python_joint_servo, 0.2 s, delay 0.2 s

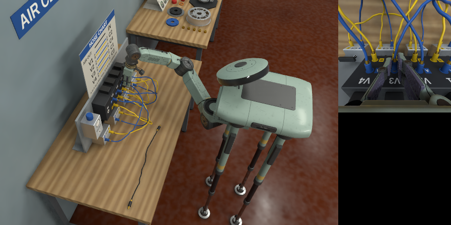R joints 49 111 -62 81 100 -111 39, 766 -43 234, 20 0 -98, -1 100 0, 14. Torso joints 579. Base. Camera 216 1169 1528, 15 -63 -76, -96 -28 4
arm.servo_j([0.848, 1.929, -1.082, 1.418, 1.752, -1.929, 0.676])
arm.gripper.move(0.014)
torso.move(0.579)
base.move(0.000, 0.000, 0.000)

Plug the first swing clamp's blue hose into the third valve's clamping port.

arm.servo_j([0.823, 1.929, -1.097, 1.376, 1.729, -1.920, 0.652])
arm.gripper.move(0.000)
